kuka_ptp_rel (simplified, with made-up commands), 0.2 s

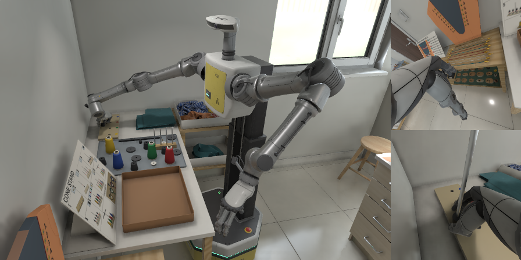R joints 55 44 -61 26 -139 86 -24, 651 -624 39, 26 -40 -88, -84 -54 0, 36, tips 15 26 134, 26 77 135, 8 79 135, -11 43 67. L joints 35 122 -77 111 -113 15 -125, 378 618 213, 0 0 -100, -92 -40 0, 104, tips 9 10 133, 25 -112 135, 6 -113 135, -11 -113 131. Torso joints 770. Base. Camera 784 1187 948, -37 -79 -49, -91 42 2

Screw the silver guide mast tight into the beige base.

R: GRIP(34.5)
R: SET_index({index_x -0.8, index_y -2.9, index_z 0.0})
R: SET_middle({middle_x -0.4, middle_y -2.4, middle_z -0.6})
R: SET_ring({ring_x 0.1, ring_y 0.0, ring_z 2.6})
